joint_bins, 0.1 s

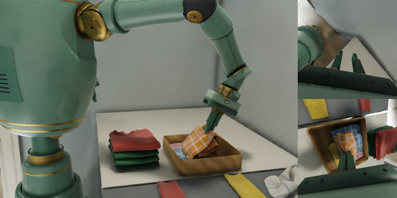R joints 27 101 -67 91 142 -80 -39, 196 -563 912, -27 32 -91, -59 69 42, 3. L joints 10 3 -34 121 49 -140 -21, 374 88 887, 31 0 -95, 91 -30 29, 30. Torso joints 379. Base. Camera -654 -786 1222, 86 46 -24, 47 -88 1

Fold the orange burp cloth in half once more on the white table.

128 124 129 122 129 124 128 10 128 128 128 128 128 128 128 69 128 128 128 128
